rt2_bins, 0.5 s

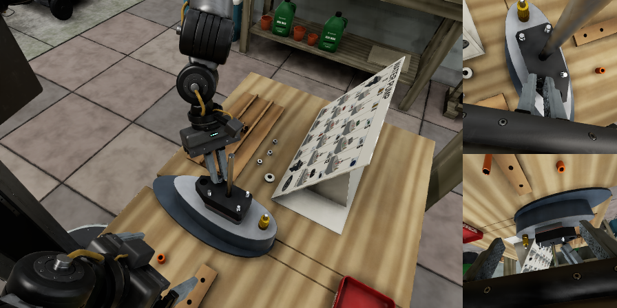R 466 -7 992, 17 56 -81, -96 29 0, 110. L 479 213 949, 33 -29 -90, -67 -74 0, 12. Base. Camera 602 -128 1468, -18 61 -77, 94 34 5

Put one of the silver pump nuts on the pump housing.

0 128 128 128 128 128 128 1 128 129 128 127 128 51 254 128 128 128
